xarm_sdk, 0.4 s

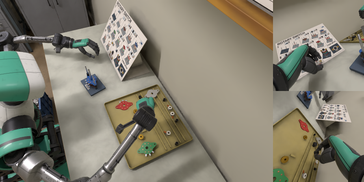R 654 -286 117, 39 -7 -92, 16 99 -1, 2, tips 15 35 124, 16 57 126, 7 45 63, -10 42 56, -22 42 51. L 569 224 79, 50 -43 -75, -75 22 -63, 20, tips 15 -30 124, 21 -64 125, 4 -65 125, -12 -65 122, -27 -67 109. Base. Camera 432 -577 806, 27 51 -82, 89 -45 2
right.set_servo_cartesian([654.3, -285.6, 117.2, -179.6, 23.4, 171.1])
right.set_gripper_position(13)
right.move_thumb(14.8, 34.6, 124.3)
right.move_index(16.4, 57.4, 125.7)
right.move_middle(6.5, 44.9, 62.9)
right.move_ring(-9.8, 41.8, 56.3)
right.move_little(-21.9, 41.8, 50.9)
left.set_servo_cartesian([568.8, 223.9, 78.6, -140.0, -12.3, -116.4])
left.set_gripper_position(174)
left.move_thumb(14.8, -29.5, 124.3)
left.move_index(21.0, -63.9, 125.2)
left.move_middle(4.1, -64.6, 124.9)
left.move_ring(-12.4, -65.0, 121.7)
left.move_little(-27.4, -67.1, 109.3)
base.move(0.0, 0.0, 0.0)

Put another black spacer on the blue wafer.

right.set_servo_cartesian([619.9, -216.0, 139.6, -179.9, 23.3, 167.4])
right.set_gripper_position(0)
right.move_thumb(16.6, 46.8, 120.4)
right.move_index(17.8, 46.2, 121.5)
right.move_middle(6.5, 44.8, 62.7)
right.move_ring(-9.8, 42.9, 55.7)
right.move_little(-21.2, 41.0, 51.4)
left.set_servo_cartesian([569.3, 223.9, 78.1, -140.0, -12.3, -116.3])
left.set_gripper_position(177)
left.move_thumb(14.8, -29.3, 124.3)
left.move_index(21.0, -64.0, 125.3)
left.move_middle(4.1, -64.1, 124.9)
left.move_ring(-12.5, -65.2, 121.7)
base.move(0.1, 0.0, 0.0)
